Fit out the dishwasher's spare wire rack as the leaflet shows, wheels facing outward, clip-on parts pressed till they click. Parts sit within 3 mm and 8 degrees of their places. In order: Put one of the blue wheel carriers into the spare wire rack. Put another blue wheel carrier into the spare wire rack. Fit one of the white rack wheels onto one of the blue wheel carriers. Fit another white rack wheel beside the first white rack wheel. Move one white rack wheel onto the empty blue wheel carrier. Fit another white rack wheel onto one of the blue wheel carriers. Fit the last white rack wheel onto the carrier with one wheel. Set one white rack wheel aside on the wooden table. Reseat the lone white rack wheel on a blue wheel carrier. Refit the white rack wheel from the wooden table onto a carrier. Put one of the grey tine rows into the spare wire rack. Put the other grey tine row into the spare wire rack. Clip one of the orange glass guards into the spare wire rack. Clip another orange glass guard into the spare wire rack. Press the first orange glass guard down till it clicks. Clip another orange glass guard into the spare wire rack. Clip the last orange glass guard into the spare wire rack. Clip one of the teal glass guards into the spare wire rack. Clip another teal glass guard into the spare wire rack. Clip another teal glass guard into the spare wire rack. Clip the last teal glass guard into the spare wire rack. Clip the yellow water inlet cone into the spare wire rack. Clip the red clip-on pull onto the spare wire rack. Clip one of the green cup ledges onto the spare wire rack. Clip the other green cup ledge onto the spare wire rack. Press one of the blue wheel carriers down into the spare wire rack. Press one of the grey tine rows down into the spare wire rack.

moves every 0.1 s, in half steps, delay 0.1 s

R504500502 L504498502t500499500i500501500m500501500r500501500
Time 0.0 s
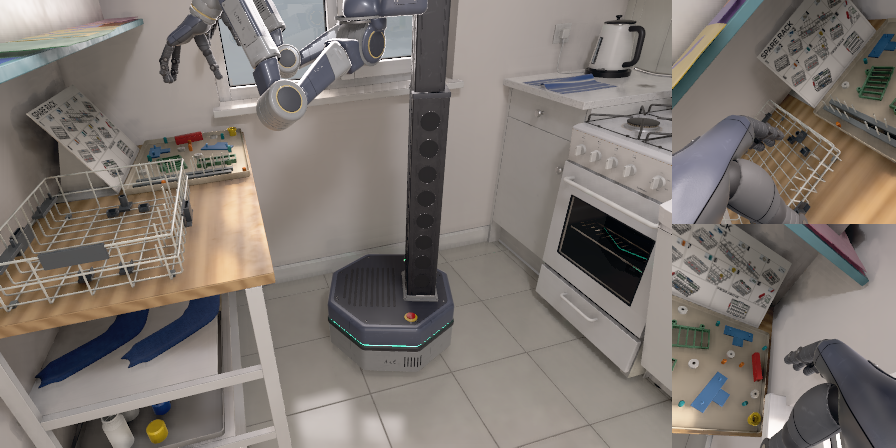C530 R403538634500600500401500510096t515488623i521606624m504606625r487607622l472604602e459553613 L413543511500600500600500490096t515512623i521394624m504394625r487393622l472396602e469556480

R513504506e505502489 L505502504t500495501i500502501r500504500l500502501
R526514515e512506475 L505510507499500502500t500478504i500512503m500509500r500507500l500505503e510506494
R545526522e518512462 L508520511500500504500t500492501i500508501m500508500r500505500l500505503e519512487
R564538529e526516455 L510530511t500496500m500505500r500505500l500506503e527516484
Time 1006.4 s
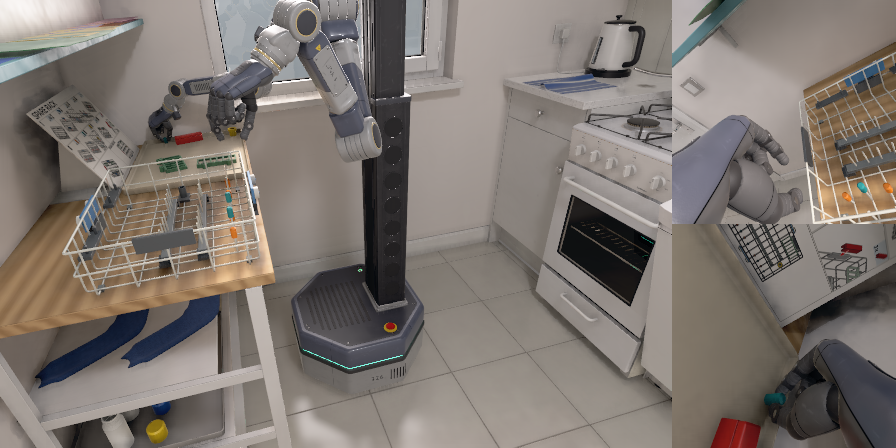C530 R325622648490591541403500476001t515535624i516558626m507544572r490540564l479539558e429570617 L448559440483599496586517548017t515476624i515431625m506457575r490459566l479460559e511578478

R503494499t501505499m500500497l500501498
R503488499r500501498
R504476497t500504499
R504466491t500505499
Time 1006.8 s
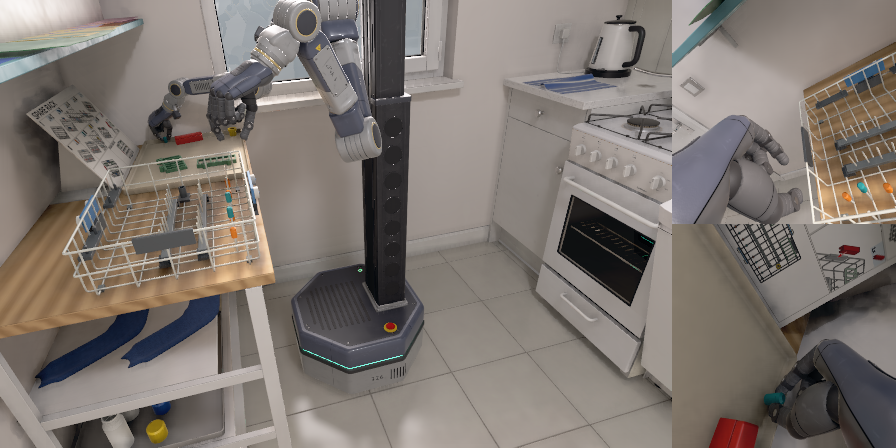C530 R325621647490591541403500476001t515535624i516558626m507544569r490540561l479540555e430571617 L448559440483599496586517548017t515476624i515431625m506457575r490459566l479460559e511578478

R508458479
R511456472
R508470479
R503488493
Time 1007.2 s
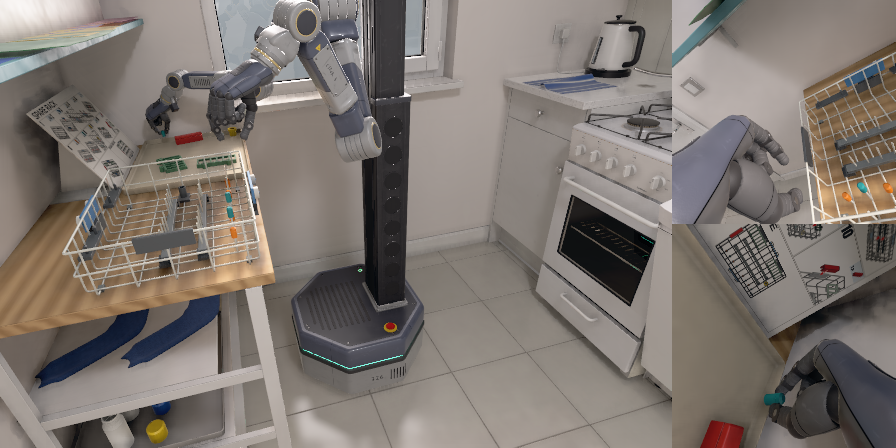C530 R326613643490591541403500476001t515535625i516558626m507544569r490541560l479540555e431572615 L448559440483599496586517548017t515476624i515431625m506457575r490459566l479460559e511578478

hold
hold
hold
hold
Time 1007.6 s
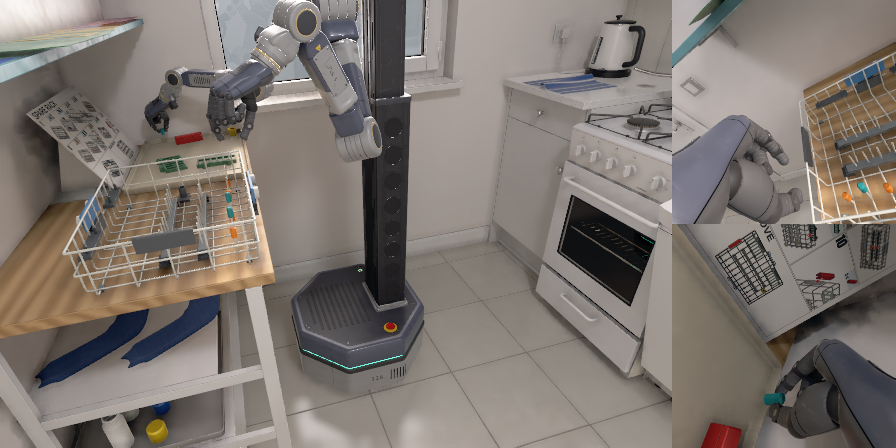C530 R326611642490591541403500476001t515535625i516558626m507544568r490541560l479540555e431572615 L448559440483599496586517548017t515476624i515431625m506457575r490459566l479460559e511578478

hold
hold
R502498501
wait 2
R510484489t502505498
R521466475
R534450457
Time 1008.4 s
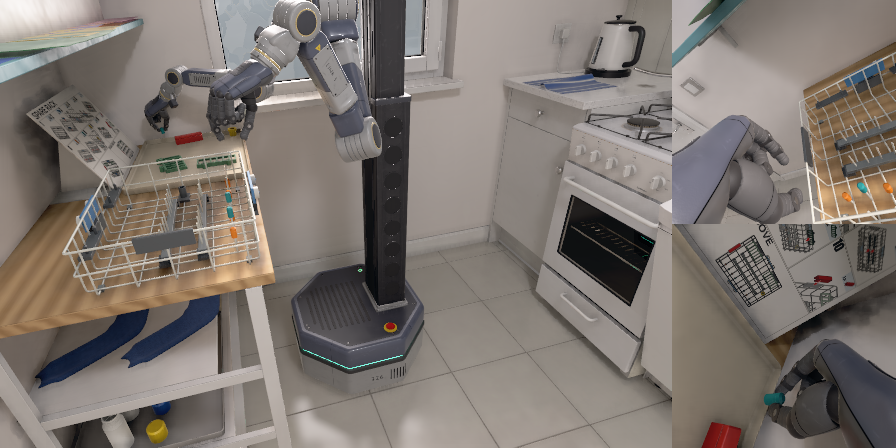C530 R327609641490591541403500476001t516535624i516558626m507544569r490541560l479540555e432572614 L448559440483599496586517548017t515476624i515431625m506457575r490459566l479460559e511578478

R543442443
R549452430500496500500
R554468424501490498500
R554478420501488498500
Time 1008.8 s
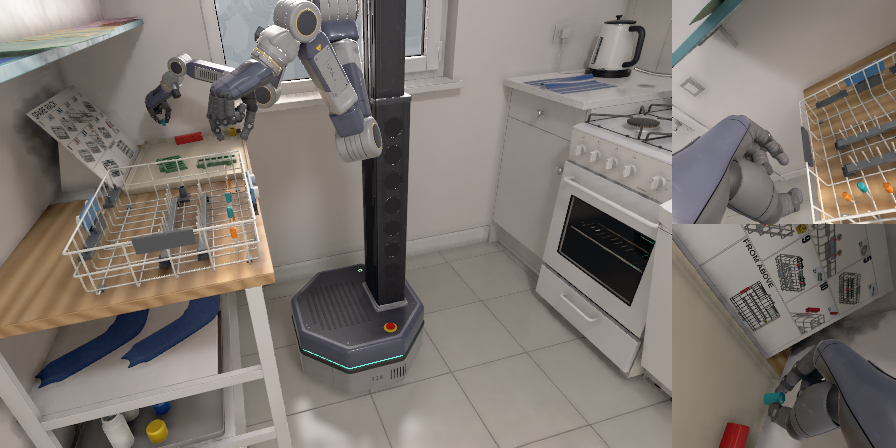C530 R337599628488591541404499474001t516535624i516558626m507544568r490541560l479540555e438576610 L448559440483599496586517548017t515476624i515431625m506457575r490459566l479460559e511578478

R555482418500488500500
R558484417498488499500
R560484418499486497500
R559484420501486498500
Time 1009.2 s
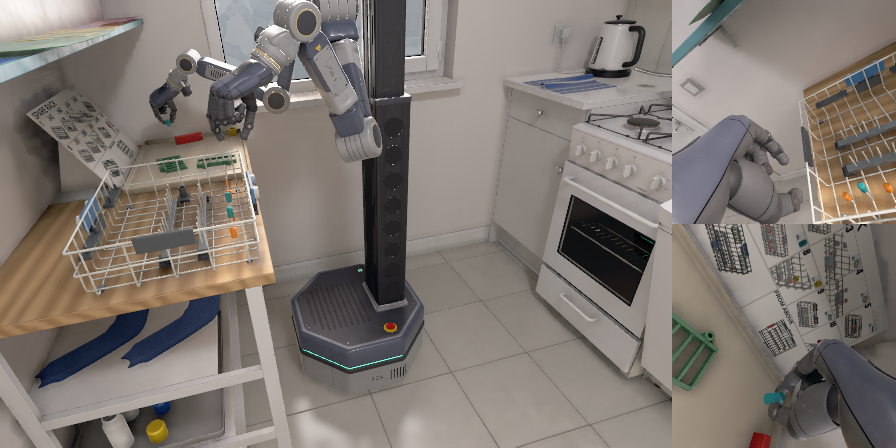C530 R349594609485591540406500465001t516535624i516558626m507544568r490541560l479540555e448581607 L448559440483599496586517548017t515476624i515431625m506457575r490459566l479460559e511578478

R557484419500488500500
R553484417498488499500t500504499
R553482417499486497500
R555482418501486498500
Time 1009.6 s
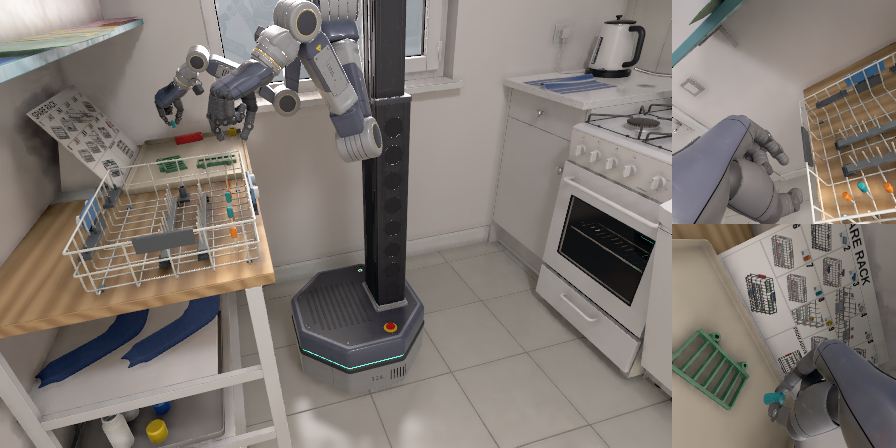C530 R360591591481590538410500456001t516535624i516558626m507544568r490541560l479540555e455583606 L448559440483599496586517548017t515476624i515431625m506457575r490459566l479460559e511578478

R556484416500488500500
R555484418498488499500
R557484419498486499500
R555490418500486500500
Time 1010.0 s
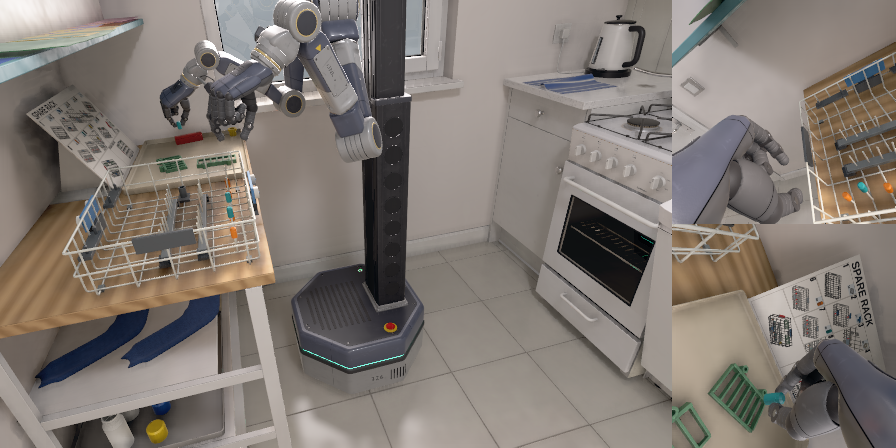C530 R372587572477591536415500447001t516535624i516557626m507544568r490541560l479540555e458583604 L448559440483599496586517548017t515476624i515431625m506457575r490459566l479460559e511578478

R555494418500486500500
R555494418500484500500
R557494419500484500500
R559496420499486497500
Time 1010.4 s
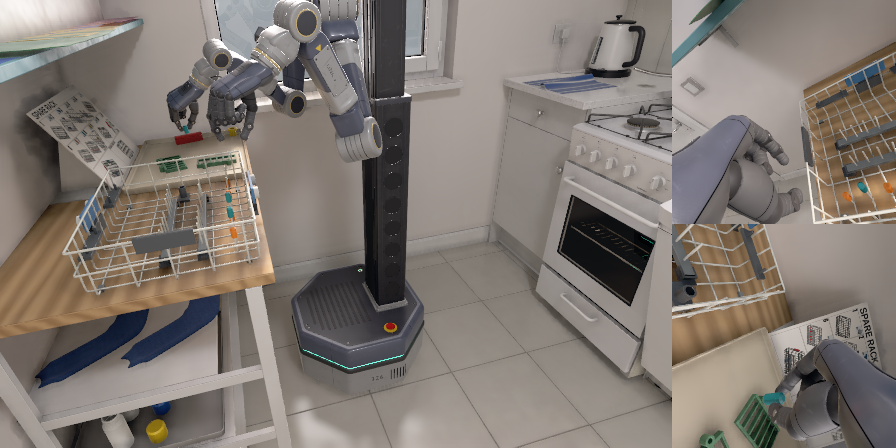C530 R384586554473590533422500437001t516535624i516557626m507544568r490541560l479540555e458583602 L448559440483599496586517548017t515476624i515431625m506457575r490459566l479460559e511578478

R558498421499486497500
R556498420500484500500
R557498419500484500500
R558498417498484499500
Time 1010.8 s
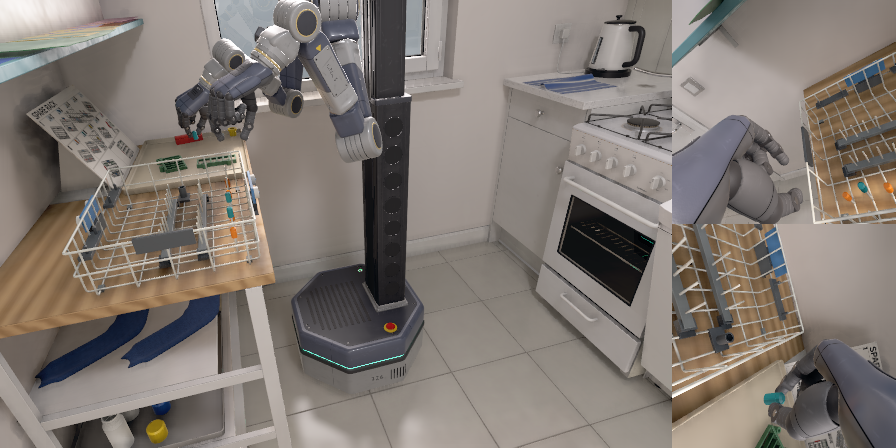C530 R396586536470590531430500429001t516535624i516557626m507544568r490541560l479540555e456582598 L448559440483599496586517548017t515476624i515431625m506457575r490459566l479460559e511578478

R560498418498484499500
R561496420500484500500
R560496422497486501500
R559500424495486502500
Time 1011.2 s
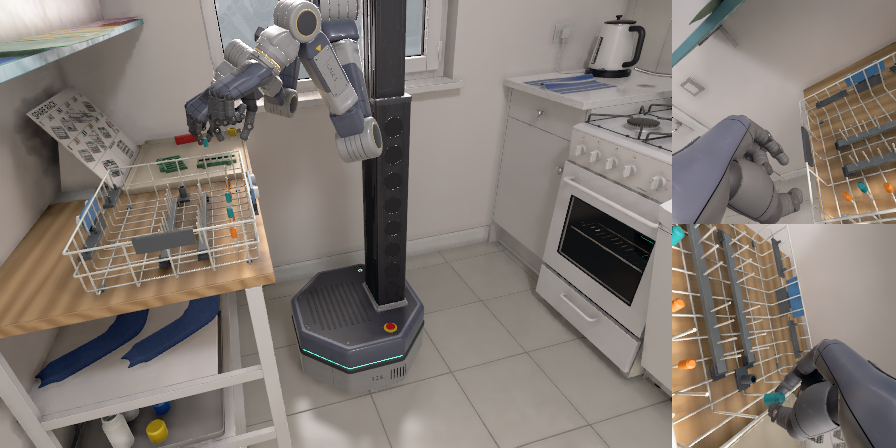C530 R409585517466590527438500421001t516535624i516557626m507544568r490541560l479540555e453580590 L448559440483599496586517548017t515476624i515431625m506457575r490459566l479460559e510578478

R560506427493486505500
R557510432492486507500
R553516441492488507500
R533530463494492504500
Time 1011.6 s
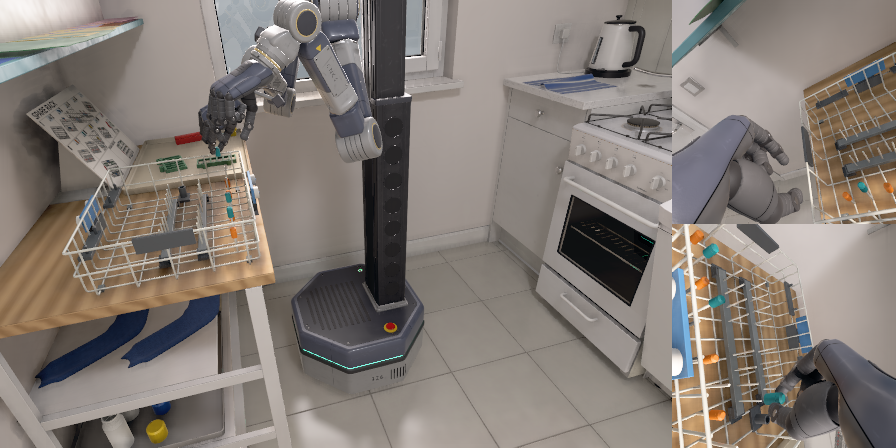C530 R421587501460590519447494416001t516535624i516557626m507544568r490541560l479540555e453577583 L448559440483599496586517548017t515476624i515431625m506457575r490459566l479460559e510578478

R515542487
R504540502
R503530504
R501516503
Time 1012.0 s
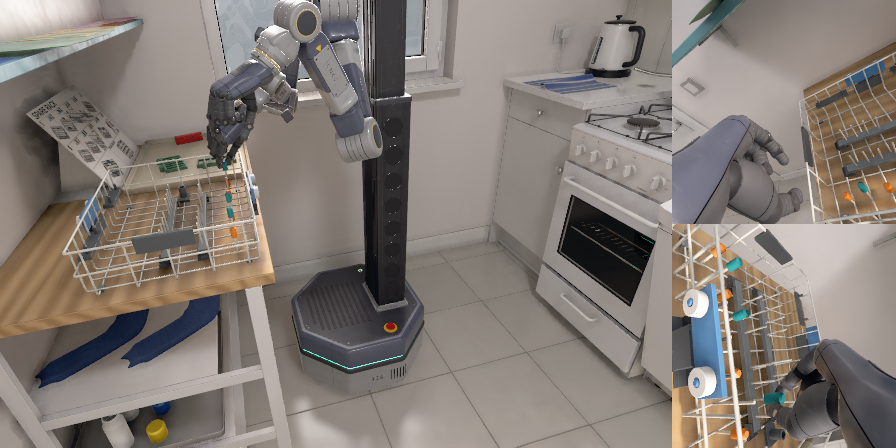C530 R424595497459590517449492414001t516535624i516557626m507544568r490541560l479540555e455578584 L448559440483599496586517548017t515476624i515431625m506457575r490459566l479460559e510578478

hold
hold
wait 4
R500498504
hold
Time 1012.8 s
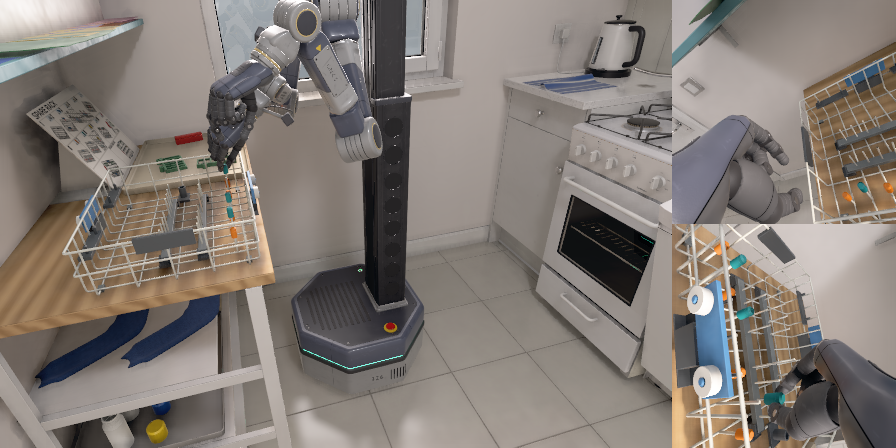C530 R424596497459590516449492414001t516535624i516557626m507544568r490541560l479540555e455579585 L448559440483599496586517548017t515476624i515431625m506457575r490459566l479460559e510578478

hold
hold
R501502503
R500506504
R499508506
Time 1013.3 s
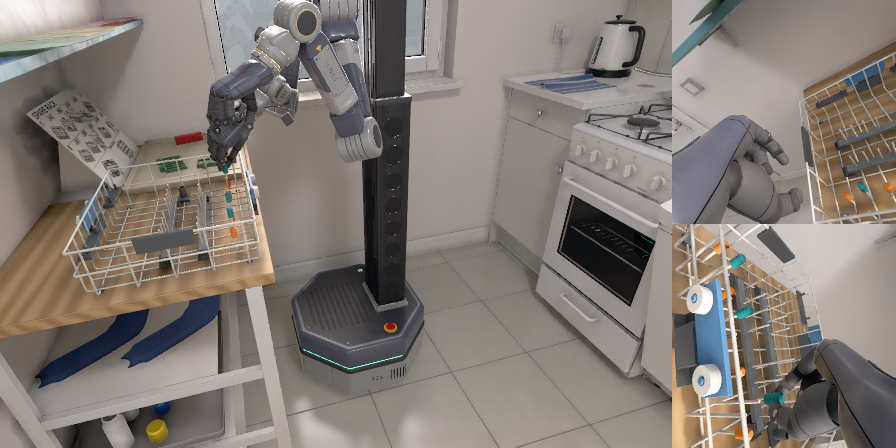C530 R424597497459590516449492414001t516535624i516557626m507544568r490541560l479540555e455579585 L448559440483599496586517548017t515476624i515431625m506457575r490459566l479460559e510578478

R502510505
hold
hold
hold
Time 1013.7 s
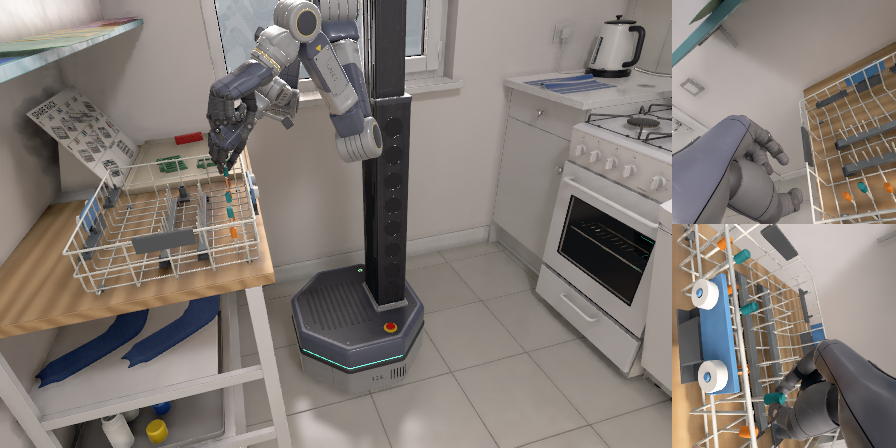C530 R424599498459590516449492415001t516535624i516557626m507544568r490541560l479540555e456579586 L448559440483599496586517548017t515476624i515431625m506457575r490459566l479460559e510578478

R499502502
R499506502
R498508504
R501506503
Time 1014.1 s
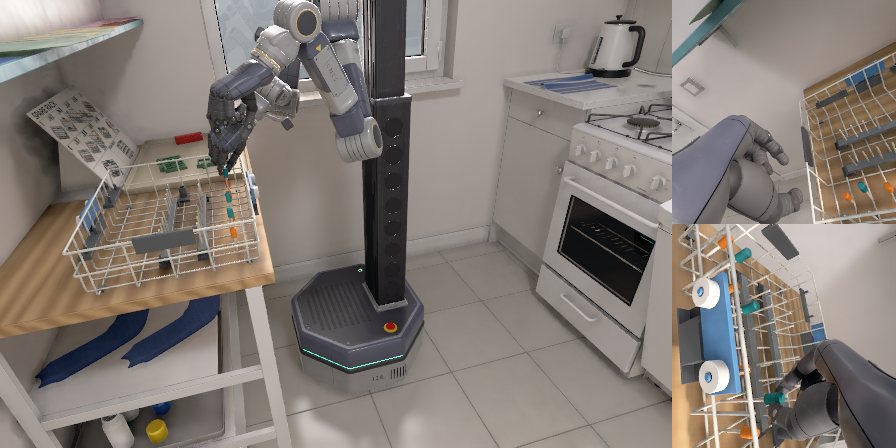C530 R423600498459590516449492414001t516535624i516557626m507544568r490541560l479540555e456579586 L448559440483599496586517548017t515476624i515431625m506457575r490459566l479460559e510578478

R501508503
R502508501
R501508503
R503506504
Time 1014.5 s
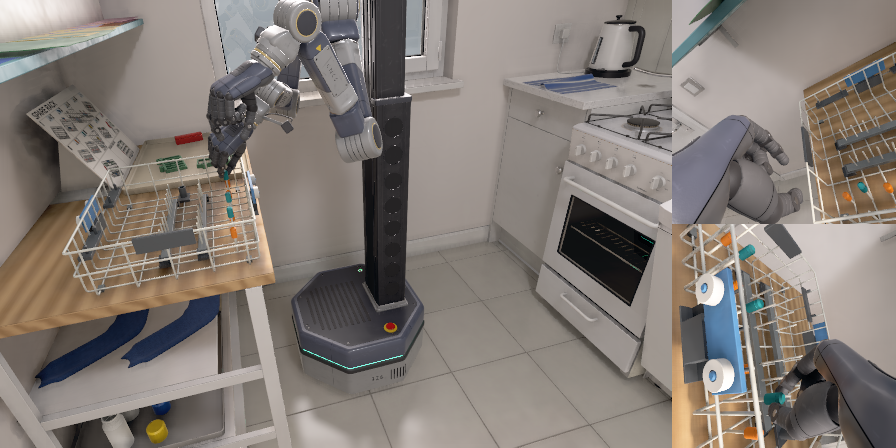C530 R423601498459590516449492414001t516535624i516557626m507544568r490541560l479540555e456580587 L448559440483599496586517548017t515476624i515431625m506457575r490459566l479460559e510578478

hold
hold
hold
R502502501
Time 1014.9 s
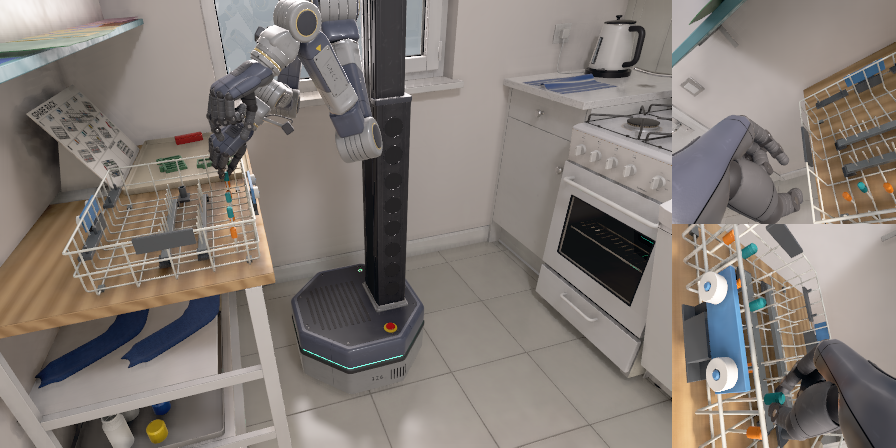C530 R423602498459590516449492414001t516535624i516557626m507544568r490541560l479540555e457580587 L448559440483599496586517548017t515476624i515431625m506457575r490459566l479460559e510578478

R502506501t499503500i500496499
Rt500501500i500499500
R501502503498500499500t500499500i500501500
R499498502494500488500t501498500i500502500
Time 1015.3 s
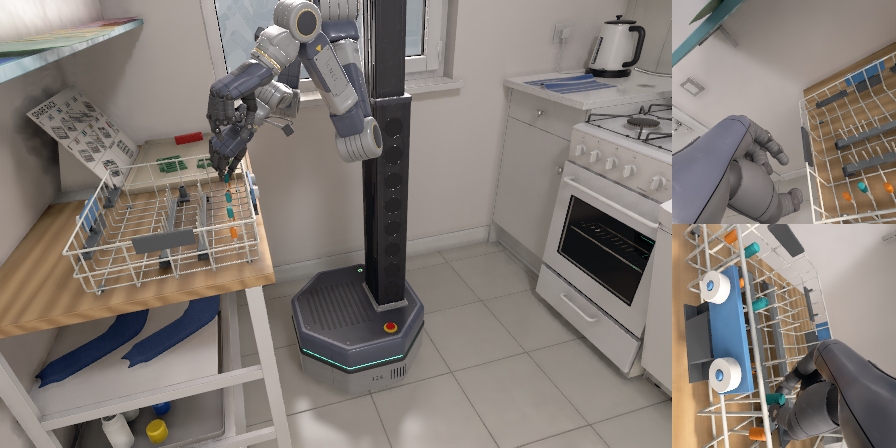C530 R423603498459590516449492414001t515534625i516558626m507544568r490541560l479540555e457580587 L448559440483599496586517548017t515476624i515431625m506457575r490459566l479460559e510578478

R497496501491500478500t501497500i500503500
R496496503489500472500t501496500i500504500
R496498505489498472500t500496500i500505500m500500502r500500502l500500502
R496498505489498472500t499499500i499504500r500500503l500499503
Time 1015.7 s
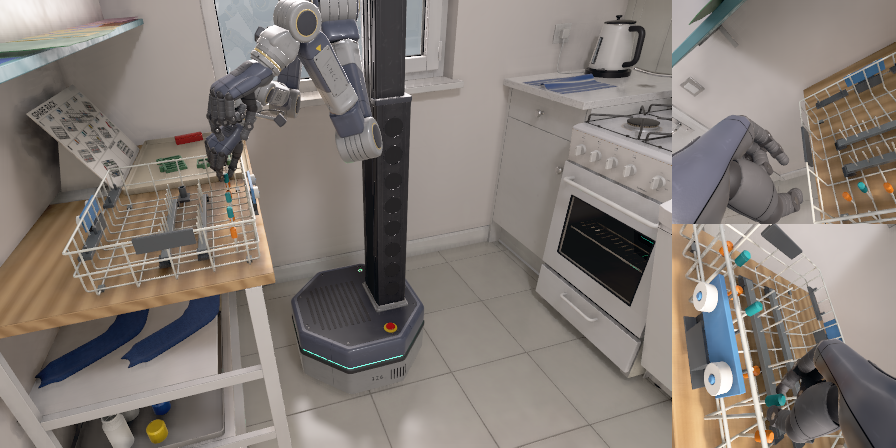C530 R423603497475596510448495415007t516530625i516561626m507544568r490541560l479540555e456580588 L448559440483599496586517548017t515476624i515431625m506457575r490459566l479460559e510578478

R496498505489500472500m500500502
R498498504489500472500m500500502r500500502l500499502
R498496504491498473500i500500499m500500502r500500502l500500502
R498498504494498484500m500500502
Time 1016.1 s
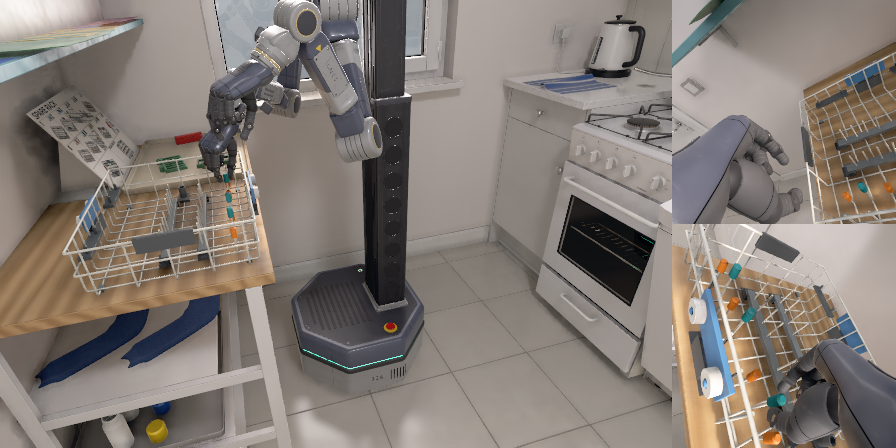C530 R423603497495600502448499415009t515530625i515564626m507544571r490541564l479539558e456580590 L448559440483599496586517548017t515476624i515431625m506457575r490459566l479460559e510578478

Rm499500502r500500502
R501498503498500499500
Rm500500501
Rm500500501
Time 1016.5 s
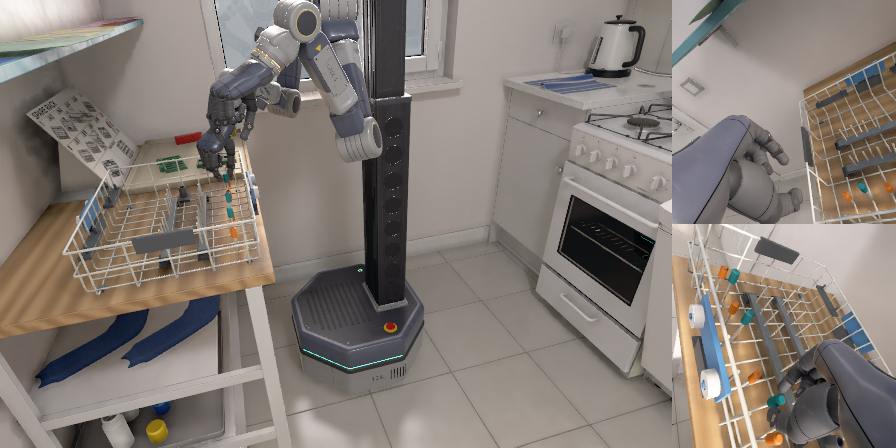C530 R423603498500600500449500414008t515530625i516564625m506544574r490541566l479539559e455580590 L448559440483599496586517548017t515476624i515431625m506457575r490459566l479460559e510578478

Rt500505500i500497500
R501500503t500506500i500496500
hold
Rt500501499i500496500
Rt500500499i500496500
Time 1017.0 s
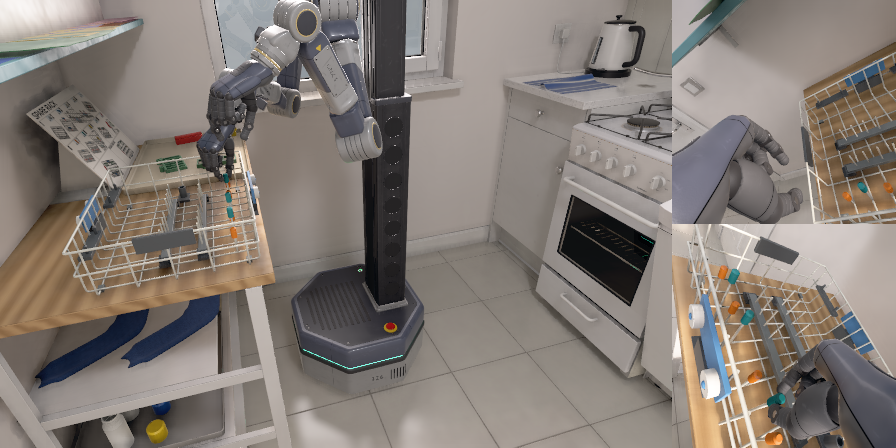C530 R423603498500600500448500414003t515534625i516561625m506543574r490541566l479539559e455580590 L448559440483599496586517548017t515476624i515431625m506457575r490459566l479460559e510578478

Ri501496500
Rt500503499i500498499
Rt501510498i501494498m500500498r500500498l500500499
Rt502515496i502489496m500500497r500500497l500500497
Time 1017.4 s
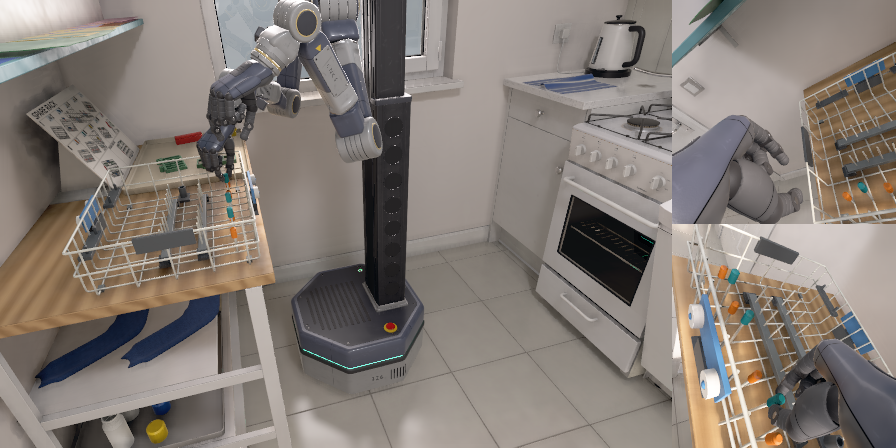C530 R423603498500600500448500414002t515533624i516558625m506544574r490541566l479539559e455580590 L448559440483599496586517548017t515476624i515431625m506457575r490459566l479460559e510578478

Rt501515495i502488495m500500497l501500497
Ri502487495m500500497r500500497
Rm500500497r500500497l501501498
Rm500500497l500500498
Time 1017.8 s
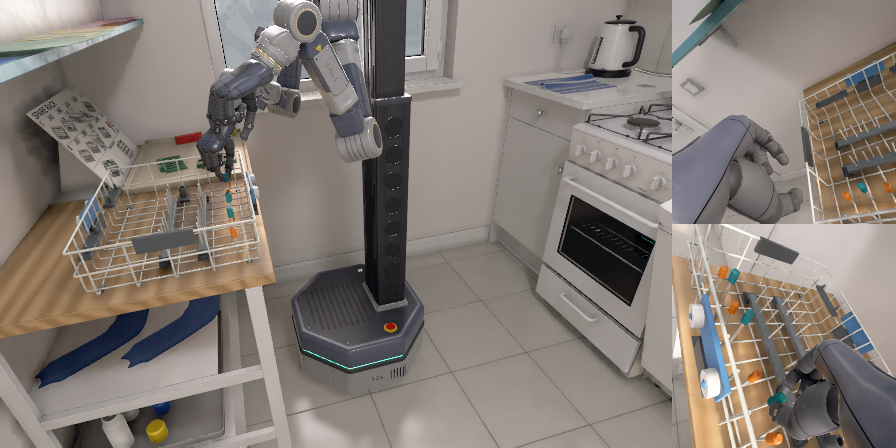C530 R423603498500600500448500414000t515536624i516557625m506544571r490541562l479539556e455580590 L448559440483599496586517548017t515476624i515431625m506457575r490459566l479460559e510578478

R502500501t502514496m500500497r500500497l500500498
Rm500500497l500500498
R501506503m500500497r499500497l500501498
R501510503
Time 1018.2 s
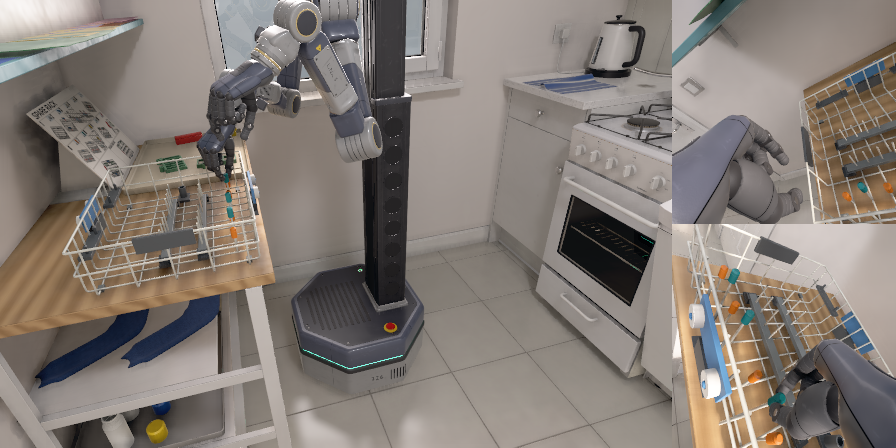C530 R423603498500600500448500414000t515535624i516557625m506544567r491541559l479540553e455580590 L448559440483599496586517548017t515476624i515431625m506457575r490459566l479460559e510578478

R501512503i502488496m500500497r500501498l500501498
R501514503
R501514503
R501514503m500501498r499501499l500501499
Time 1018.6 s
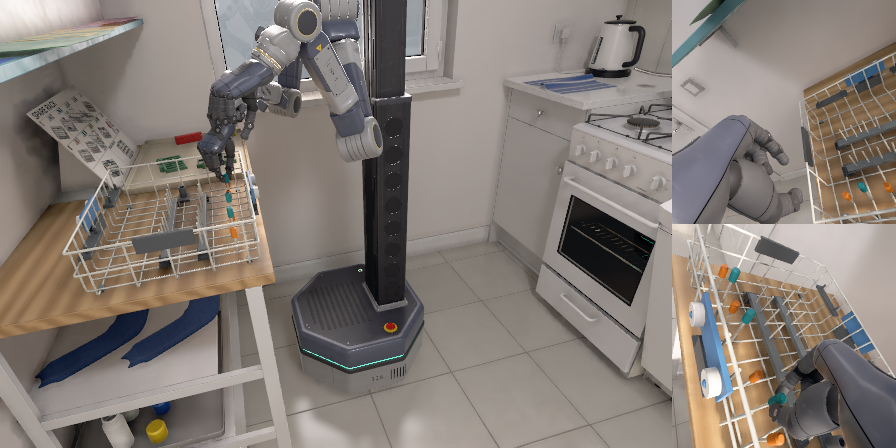C530 R423604498500600499449499414000t515535624i516556625m506544564r490541557l479541551e456581591 L448559440483598496586517548017t515476624i515431625m506457575r490459566l479460559e510578478

hold
hold
R503508504t502512496i501492497r500501499
R503504504t502510497i501494498
R503502504t502508498i501496499
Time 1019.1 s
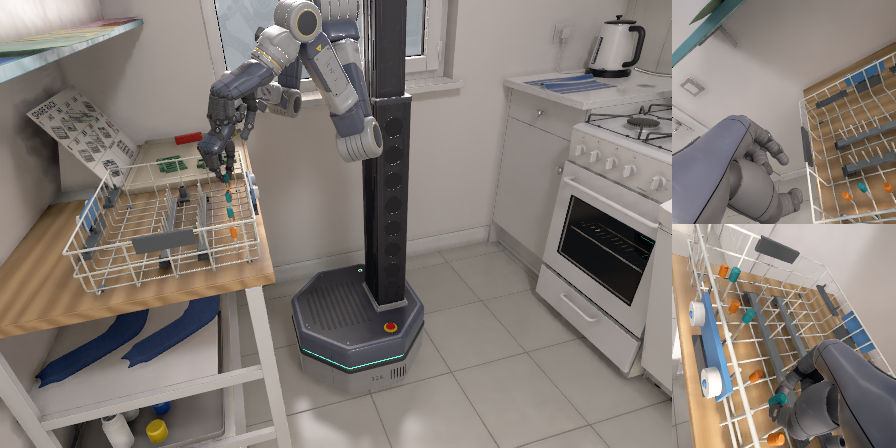C530 R423604498500600499448499414001t515535624i516557625m506545562r490543556l478542551e456581591 L448559440483598496586517548017t515476624i515431625m506457575r490459566l479460559e510578478

R503500504m500500501l500500501
R503500504t502507498i500497499m500499502r500500501
R503500504t502506498r500500502l501499502
Ri500497499m500499502r500499502
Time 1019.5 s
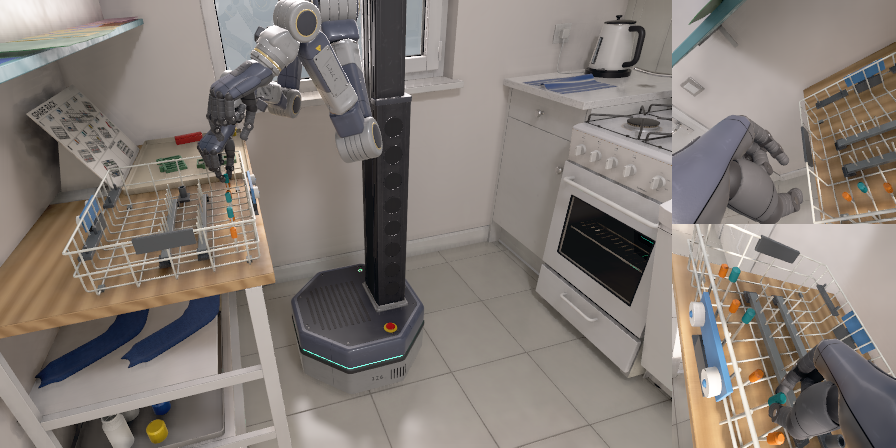C530 R423604498500600500448500414001t515535624i516558625m506545564r490543556l478542551e456581591 L448559440483599496586517548017t515476624i515431625m506457575r490459566l479460559e510578478

Rm500500502r500499502l501499502
Rt501505499m500500502
R502498501m500500502r500500501
R502496501r500500501l500500501
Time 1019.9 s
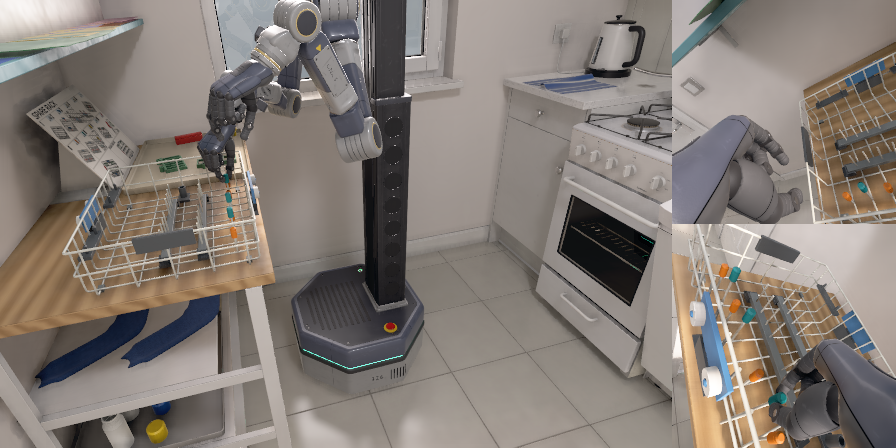C530 R423604498500600500448500414001t515535624i516558625m506544566r490542559l479541553e456581591 L448559440483599496586517548017t515476624i515431625m506457575r490459566l479460559e511578478

R501496503i500497499
Rm500500501
hold
hold
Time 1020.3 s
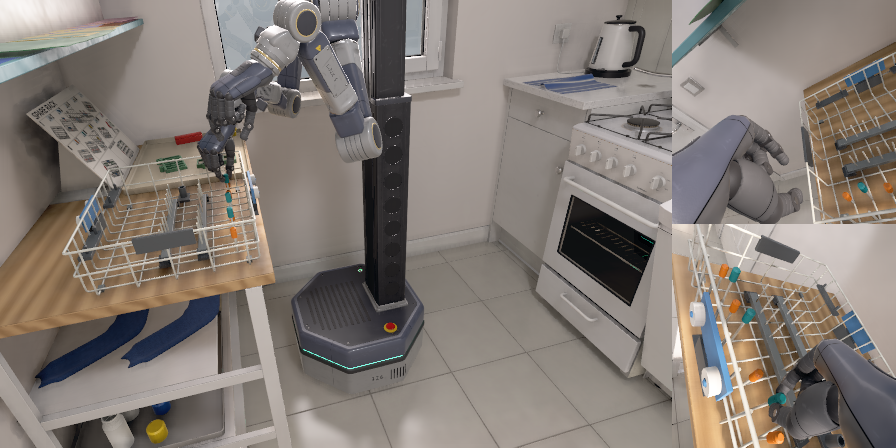C530 R423604498500600500449500414001t515535624i516558625m507544567r490542560l478541554e456581591 L448559440483599496586517548017t515476624i515431625m506457575r490459566l479460559e510578478

R502494501
hold
R502494501
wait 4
R502494501
hold
R502494501
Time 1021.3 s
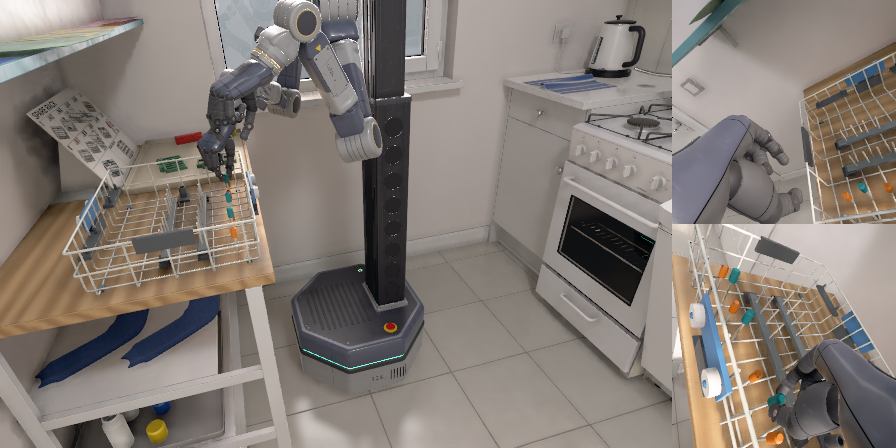C530 R423603498500600500448500414001t515534625i516558625m507544567r490542560l478541554e455581591 L448559440483599496586517548017t515476624i515431625m506457575r490459566l479460559e511578478

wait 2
Rt501504499i500498500r500500501
R502498501t500501500i500499500r500500501
R502492501t500499500i500501500r500500499
R502482501t500498500i500502500r500500499
R501466503t500497500i499504500
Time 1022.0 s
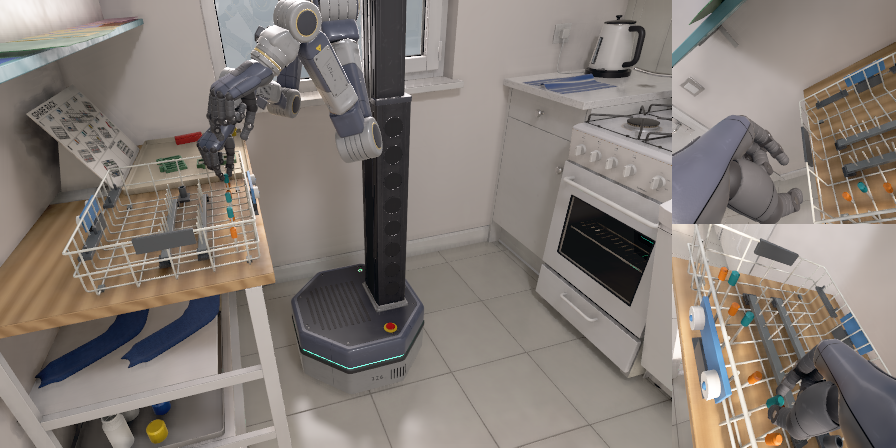C530 R423602497500600500449500414004t515532625i516559625m507544568r490542560l478541554e455580590 L448559440483599496586517548017t515476624i515431625m506457575r490459566l479460559e511578478

R501452507t500496500i499505500
R513438524t500495500i499505500m500500502r500500502l500500502
R528430543t500497499i500504500m500499504
R549448559m500500505l500500503
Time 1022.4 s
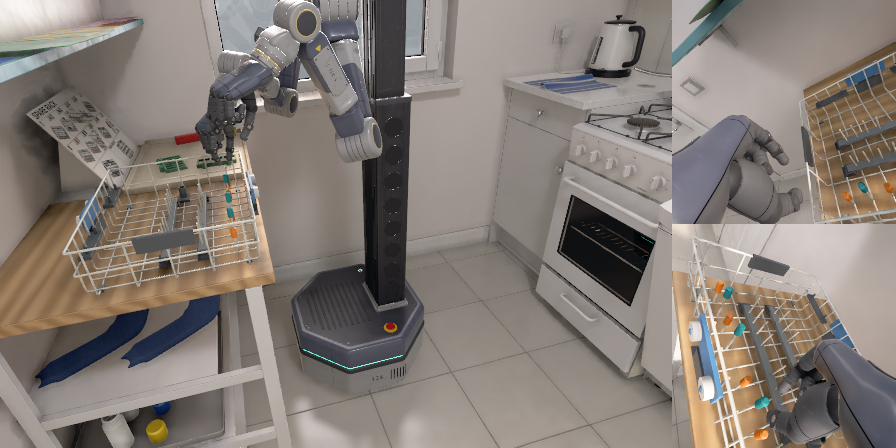C530 R425590500500600499448499414011t515528625i515564625m507544569r490542561l478541555e454579588 L448559440483599496586517548017t515476624i515431625m506457575r490459566l479460559e511578478

R565470571m500499503r500500502
R574484578m500500502
R574486576m500500502r500500502l500500501
R574488576503500499500r500500502
